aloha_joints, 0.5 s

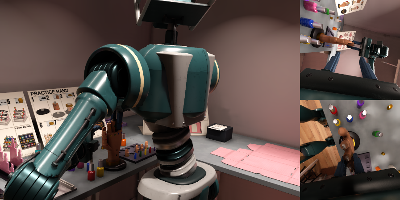R joints 101 39 -110 124 -90 74 -7, 352 -126 179, 0 0 -100, 100 0 0, 20. L joints -13 51 -36 130 137 -17 -19, 291 43 183, 38 -93 0, 0 0 100, 56. Torso joints 455. Base. Camera -479 772 527, 58 -79 -18, -79 -60 7
[-0.219, 0.897, -0.636, 2.263, 2.399, -0.291, -0.334, 0.51, 1.754, 0.683, -1.925, 2.161, -1.578, 1.296, -0.115, 0.18, 0.455, 0.000, 0.000, 0.000]

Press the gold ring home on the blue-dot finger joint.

[-0.224, 0.891, -0.634, 2.255, 2.399, -0.298, -0.340, 0.51, 1.816, 0.700, -1.893, 2.174, -1.505, 1.329, -0.133, 0.12, 0.457, 0.000, 0.000, 0.000]
